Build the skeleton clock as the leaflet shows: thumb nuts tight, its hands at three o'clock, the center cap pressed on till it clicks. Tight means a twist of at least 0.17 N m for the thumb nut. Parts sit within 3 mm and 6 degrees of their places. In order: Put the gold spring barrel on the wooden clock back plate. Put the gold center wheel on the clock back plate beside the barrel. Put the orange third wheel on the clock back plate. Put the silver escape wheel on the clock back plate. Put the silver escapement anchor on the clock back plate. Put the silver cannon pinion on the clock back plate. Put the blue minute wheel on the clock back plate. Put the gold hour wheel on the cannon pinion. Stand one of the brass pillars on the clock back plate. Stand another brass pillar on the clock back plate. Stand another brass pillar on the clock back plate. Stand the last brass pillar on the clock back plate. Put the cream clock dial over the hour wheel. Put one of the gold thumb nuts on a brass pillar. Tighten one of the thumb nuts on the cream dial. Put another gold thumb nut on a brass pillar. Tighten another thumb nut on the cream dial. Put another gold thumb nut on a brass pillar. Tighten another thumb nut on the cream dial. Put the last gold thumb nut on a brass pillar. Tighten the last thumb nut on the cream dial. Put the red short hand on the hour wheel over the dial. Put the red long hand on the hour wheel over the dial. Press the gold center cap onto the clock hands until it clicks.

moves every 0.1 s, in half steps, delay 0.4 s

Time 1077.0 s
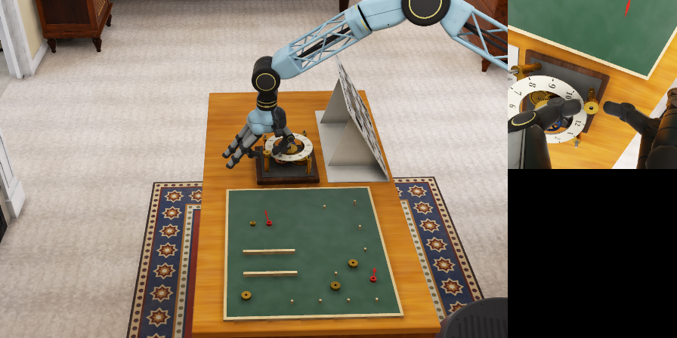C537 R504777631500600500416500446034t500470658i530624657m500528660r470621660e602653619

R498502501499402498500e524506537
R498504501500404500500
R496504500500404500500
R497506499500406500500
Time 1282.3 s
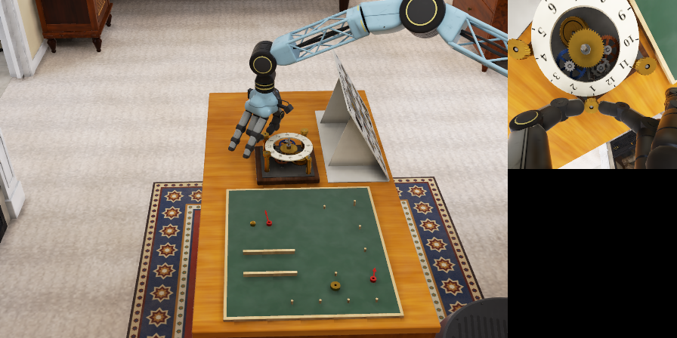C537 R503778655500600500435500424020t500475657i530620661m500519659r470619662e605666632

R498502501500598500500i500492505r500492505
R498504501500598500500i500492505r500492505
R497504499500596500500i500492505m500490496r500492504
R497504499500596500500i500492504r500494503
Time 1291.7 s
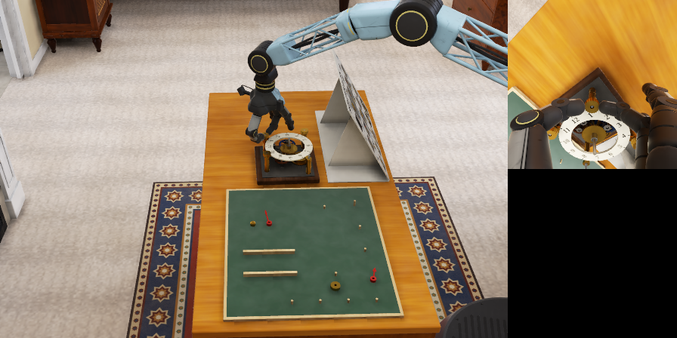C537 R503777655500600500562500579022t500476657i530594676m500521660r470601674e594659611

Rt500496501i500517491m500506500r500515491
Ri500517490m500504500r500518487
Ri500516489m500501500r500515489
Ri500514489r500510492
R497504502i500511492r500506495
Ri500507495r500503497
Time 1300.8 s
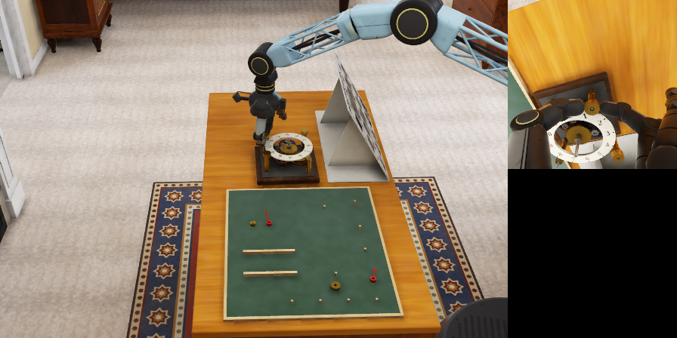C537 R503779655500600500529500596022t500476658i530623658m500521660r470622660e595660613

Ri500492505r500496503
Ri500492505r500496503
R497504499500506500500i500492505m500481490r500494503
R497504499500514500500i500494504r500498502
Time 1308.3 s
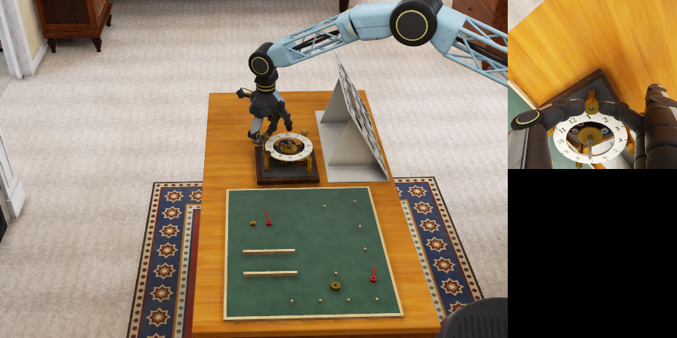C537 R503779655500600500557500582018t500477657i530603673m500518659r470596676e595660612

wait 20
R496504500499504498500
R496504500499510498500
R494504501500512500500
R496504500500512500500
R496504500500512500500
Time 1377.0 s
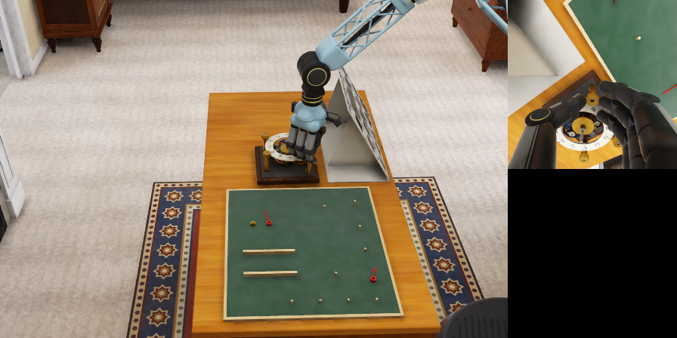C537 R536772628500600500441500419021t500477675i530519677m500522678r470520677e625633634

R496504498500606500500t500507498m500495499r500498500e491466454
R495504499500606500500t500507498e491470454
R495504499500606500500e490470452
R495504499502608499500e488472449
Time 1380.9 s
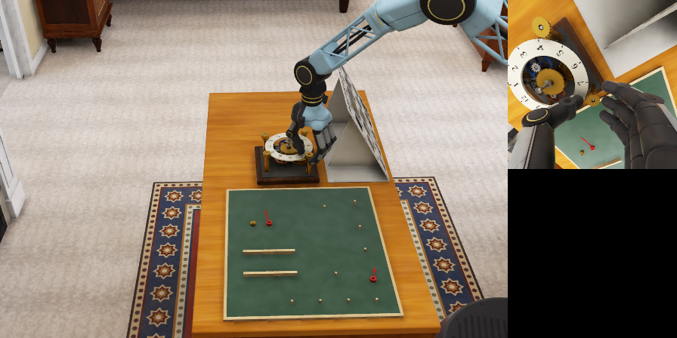C537 R535772627500600500584500446032t500471676i530526678m500527679r470526678e600627574

R496504500500436500500
R497504502500420500500
R498502501500408500500
R497502499500398500500
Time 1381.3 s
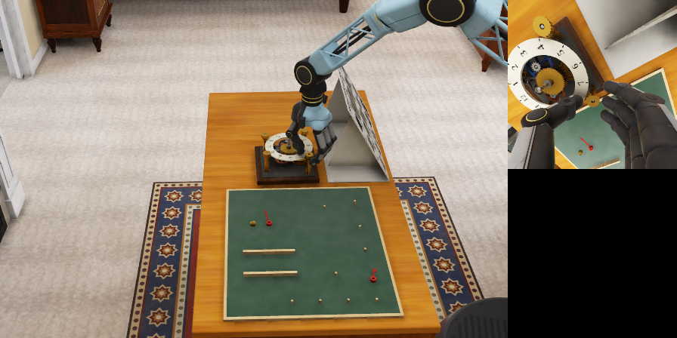C537 R535773627500600500589500455033t500471676i530527678m500527679r470527678e599627573

R498502501500392500500
R498504501500390500500
R500504500497388499500
R497504499497388499500
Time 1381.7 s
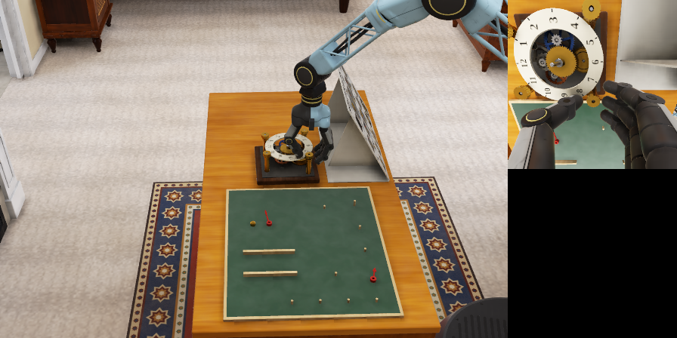C537 R535772627500600501597500525033t500471676i530527678m500527679r470527678e602625580

R498504501498390501500e534482557
R498504501500390500500e536482556
R498504501500388500500e535484554
R498504501498388501500
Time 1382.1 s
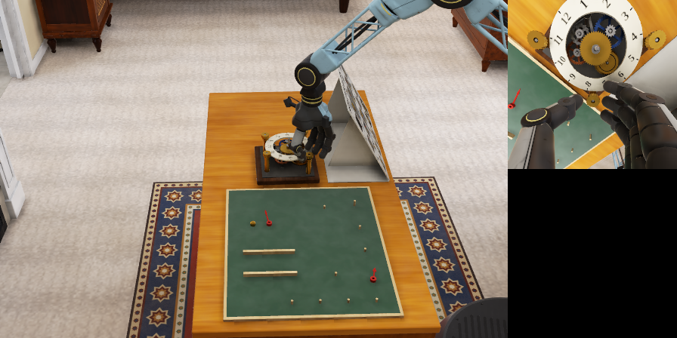C537 R536773627500600500552500586033t500471676i530527678m500527679r470527678e606624590

R498504501498390501500
R499504503498390501500
R498504501500390500500
R496504500499388498500
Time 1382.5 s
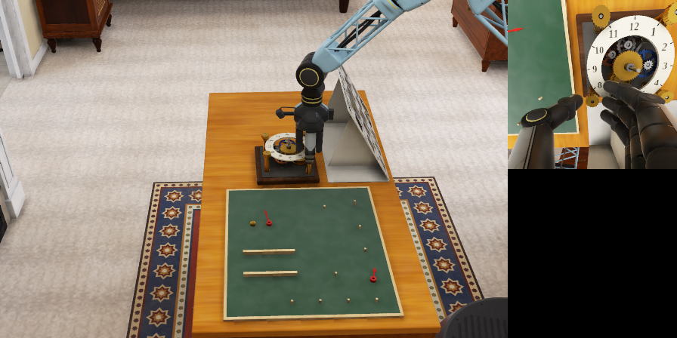C537 R536773627500600500486500599033t500471676i530527678m500527679r470527678e610623601

R496502500499388498500
R497502502498390501500e535502554
R499506503498392501500e536504553
R498506501500394500500e534506552
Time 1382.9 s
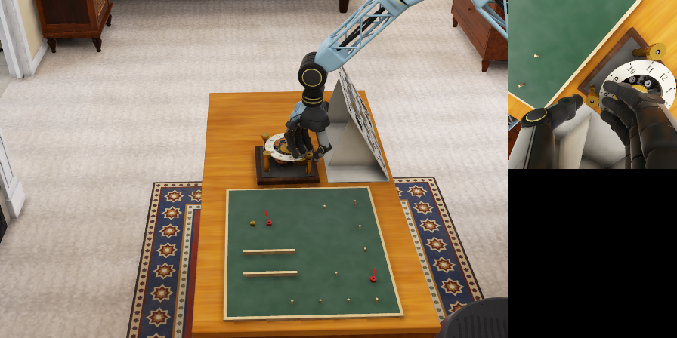C537 R536773627500600500421500561033t500471676i530527678m500527679r470527678e614624610

R498504501500394500500
R497502499500394500500
R500504500499396498500
R497504499500402500500
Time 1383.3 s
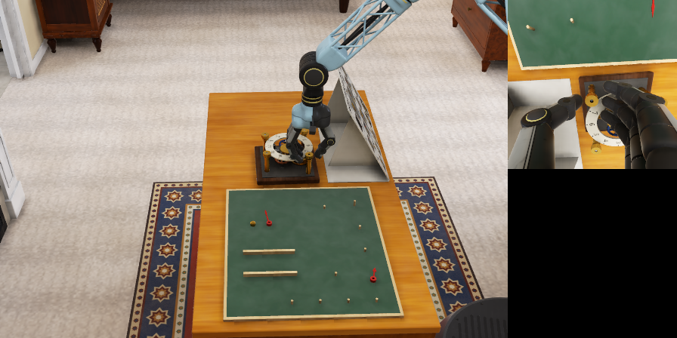C537 R536773628500600500401500490033t500471676i530527678m500527679r470527678e619627621

R496504500500436500500
R498506501500472500500
hold
Rt500501500i500498500m500497500r500498500
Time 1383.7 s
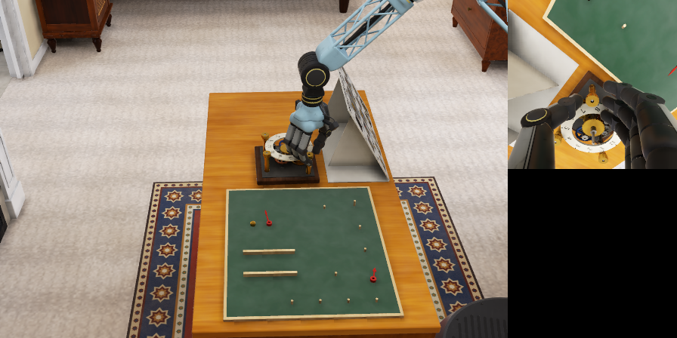C537 R536773628500600500438500422033t500471676i530527678m500527679r470527678e623631630

R498502501t500505500i500495500m500494500r500494500
Ri500495500
Rt500504500i500495500m500495500r500495500
Rt500501500i500499500m500498500r500499500
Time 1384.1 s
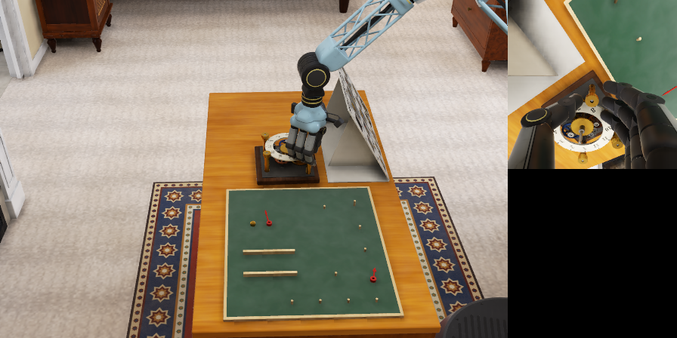C537 R536773628500600500442500419031t500472676i530526678m500526679r470526678e623632631

Rt500503499i500498499m500497499r500498499
Rt500506498i500497499m500496498r500497499
Rt500507498m500495498r500496499
R498504501500508500500
R497502499500542500500t500506498i500498499
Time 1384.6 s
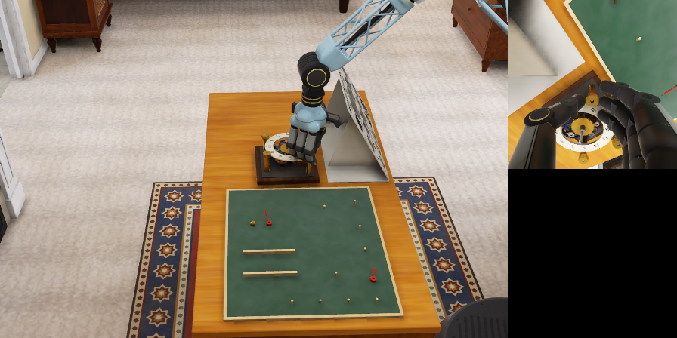C537 R536773628500600500442500419022t500476675i530521678m500521678r470520678e623632631

R496502500500580500500m500494498
R496502500499602498500r500499500e492470460
R496502500500606500500i500499500e494470459
R497502499500606500500t500506498
R497502499500606500500m500495499
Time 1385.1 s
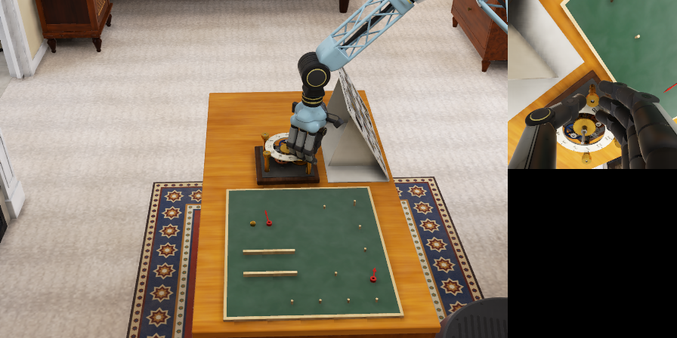C537 R536773628500600500428500431020t500478675i530518677m500521678r470517677e622630627

R497504499500608500500
R496502500500610500500
R495502499502612499500m500494498
R495504499502612499500
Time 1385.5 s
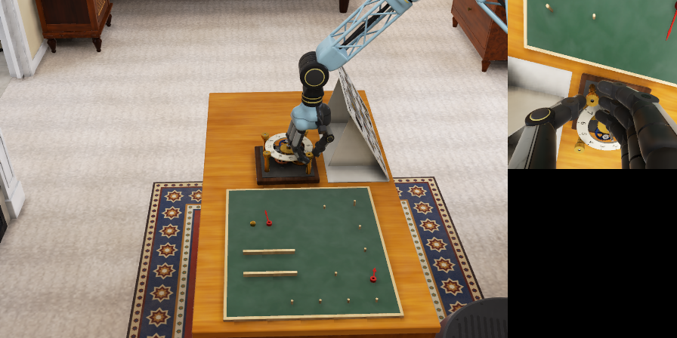C537 R536773628500600499400500506020t500477675i530517677m500521678r470516677e618627619

R495504499500610500500e488478449
R496502500500610500500e490480452
R496502500500612500500e489482451
R496504500502612499500e489484446
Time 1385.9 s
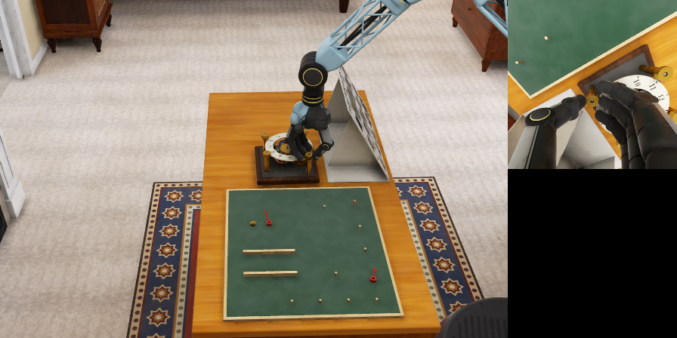C537 R537773627500600500433500574020t500477675i530517677m500521678r470516677e614624608

R496504500502612499500
R497502502502612499500
R497502502500612500500
R498504501500612500500
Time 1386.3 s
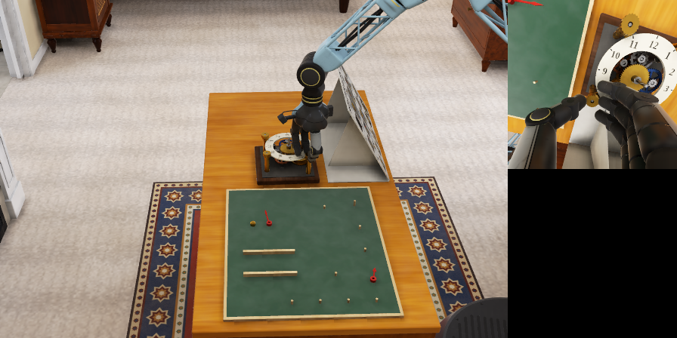C537 R536773627500600500503500600020t500478675i530517677m500521678r470516677e610623599

R498504501502612499500t500505499
R498504501502610499500m500493498
R498504501502608499500r500499500e491498450
R498504501500608500500m500492498
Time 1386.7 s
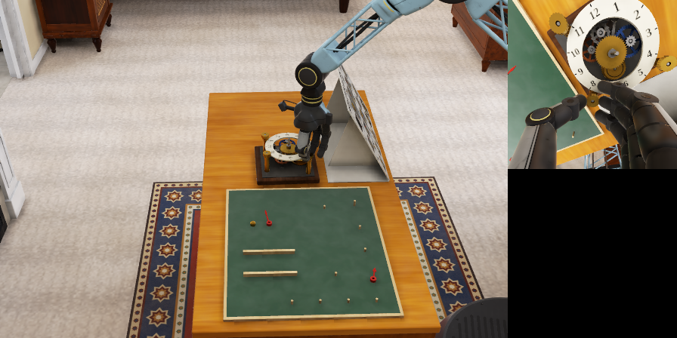C537 R536773627500600499573501569020t500478675i530517677m500522678r470516677e606624589

R498504501499608498500t500504499
R497504499501606497500t500503499m500494499
R497504499501584497500i500501501r500501500
R497504499502544499500t500502500m500495499
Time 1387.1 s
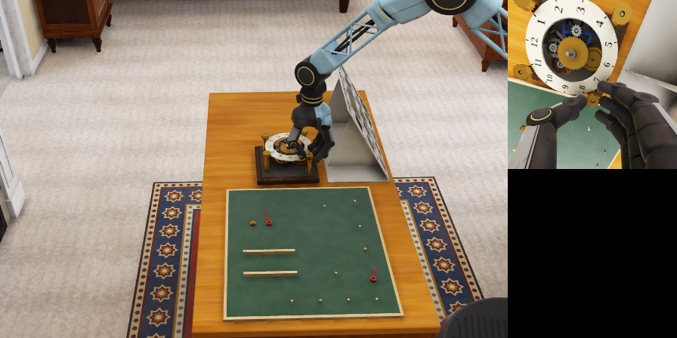C537 R536773627500600500600500509020t500479675i530517677m500522678r470516677e602626579

Rr500502500
Rt500501499
Rt500501499i500501500m500496498
Rt500501500m500497499
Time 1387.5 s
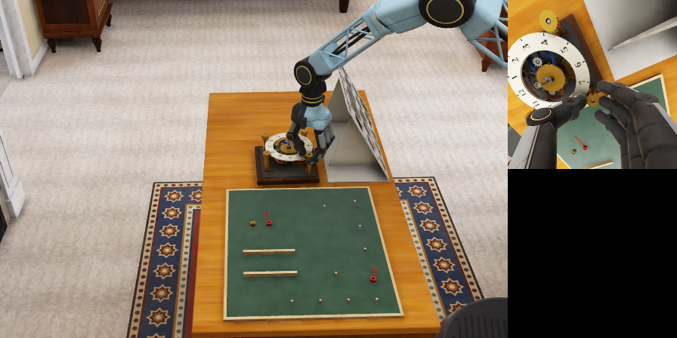C537 R536773627501600500584500445020t500478675i530518677m500522679r470516677e599629570

Rt500501500m500499500
Rt500500501m500501500
hold
Rt500499500i500501500m500501500r500501500
Rt500499500i500502500m500501500r500502500
Rt500496499i500504500m500503500r500504500
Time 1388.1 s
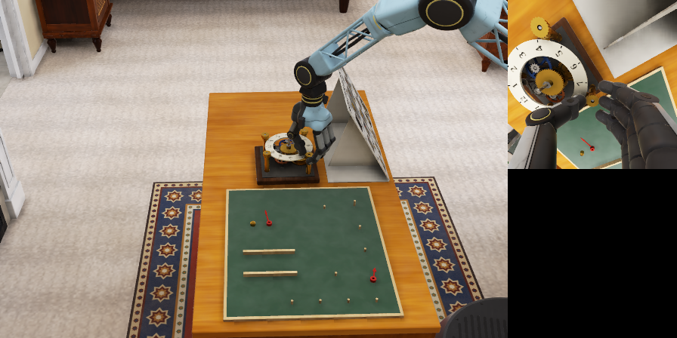C537 R535773627501600500584500446023t500477676i530519678m500523679r470517677e599629570

Rt500494499i500507500m500506499r500507500
Rt500495500m500504500r500507501
Rm500502499
R497504502500494500500
R497504502500460500500r500502500
R497502502498422501500
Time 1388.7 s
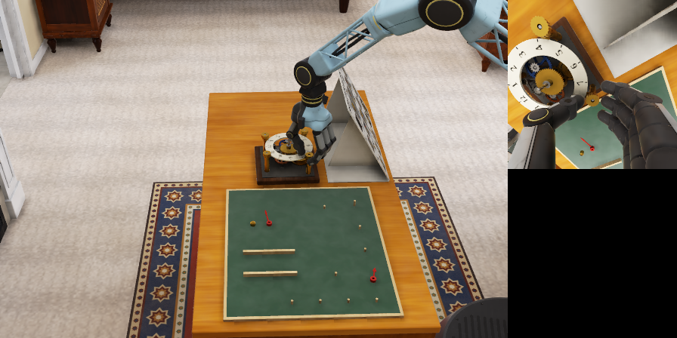C537 R535773627501600500584500446032t500472676i530525678m500527678r470524677e598629570

R499502503498398501500
R499502503500394500500e532468553
R497504499500392500500
R496502500500390500500
